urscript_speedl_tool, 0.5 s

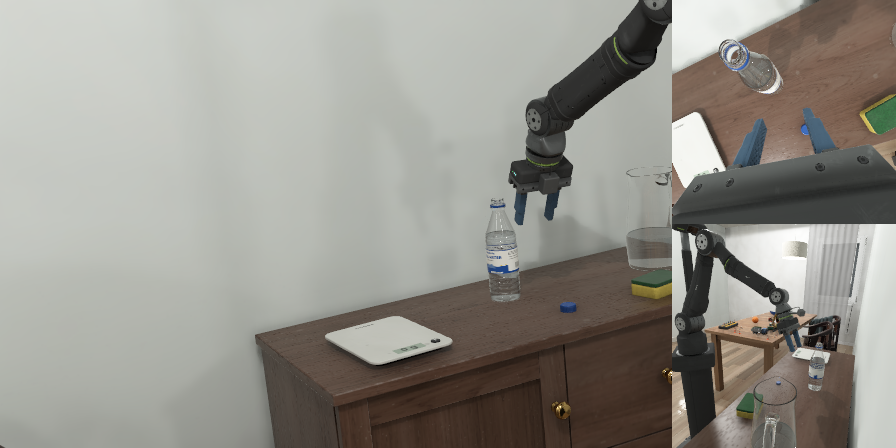R 343 434 1949, -13 91 38, 96 2 27, 54. Camera 1421, -2 20 98, 99 12 0

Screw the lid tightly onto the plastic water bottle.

speedl(in_tool([-0.172, 0.057, 0.153, -0.06, -0.73, 0.18]), a=5)
rq_move(117)
